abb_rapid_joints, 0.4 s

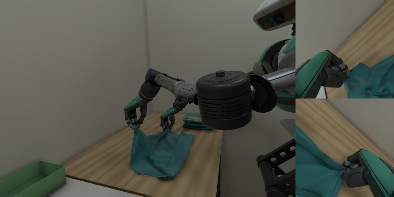R joints 70 47 -79 99 40 -64 61, 570 -163 830, -2 0 -100, 100 -2 -2, 0, tips 17 46 121, 21 60 125, 4 57 124, -13 54 122, -28 56 109. L joints 79 40 -72 94 52 -69 44, 606 118 939, 1 0 -100, -98 19 -1, 0, tips 15 -49 121, 21 -54 125, 4 -52 124, -13 -50 122, -28 -51 110. Torso joints 245. Base. Camera 269 765 1160, 40 -90 -15, -91 -40 -6
T_ROB_R: MoveAbsJ [70.3,46.8,-78.7,99.2,39.7,-64.4,61.1], vmax, fine, tool0;
T_ROB_R: g_MoveTo 0.0;
T_ROB_R: Set_thumb [16.8,45.6,121.2];
T_ROB_R: Set_index [21.2,59.5,125.3];
T_ROB_R: Set_middle [4.4,57.4,124.5];
T_ROB_R: Set_ring [-12.6,53.8,121.5];
T_ROB_R: Set_little [-27.8,55.8,109.2];
T_ROB_L: MoveAbsJ [79.4,40.3,-71.8,94.4,52.2,-69.1,43.5], vmax, fine, tool0;
T_ROB_L: g_MoveTo 0.0;
T_ROB_L: Set_thumb [14.7,-49.3,120.7];
T_ROB_L: Set_index [21.3,-53.9,124.5];
T_ROB_L: Set_middle [3.6,-51.6,123.7];
T_ROB_L: Set_ring [-12.6,-49.9,121.9];
T_ROB_L: Set_little [-27.6,-51.3,109.6];
Set_torso [244.9];
Set_base [0.0,0.0,0.0];

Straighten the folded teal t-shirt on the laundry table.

T_ROB_R: MoveAbsJ [70.1,46.6,-78.8,99.0,39.5,-64.3,61.2], vmax, fine, tool0;
T_ROB_R: Set_thumb [17.6,56.3,116.8];
T_ROB_R: Set_index [20.0,48.4,121.0];
T_ROB_R: Set_middle [3.8,54.2,123.2];
T_ROB_R: Set_little [-27.7,56.4,109.2];
T_ROB_L: MoveAbsJ [79.7,42.3,-72.4,99.9,49.8,-73.2,51.6], vmax, fine, tool0;
T_ROB_L: Set_thumb [17.1,-59.0,116.4];
T_ROB_L: Set_index [20.4,-45.0,120.7];
T_ROB_L: Set_middle [3.9,-49.1,122.5];
T_ROB_L: Set_little [-27.5,-51.3,109.6];
Set_base [0.0,-0.1,0.0];
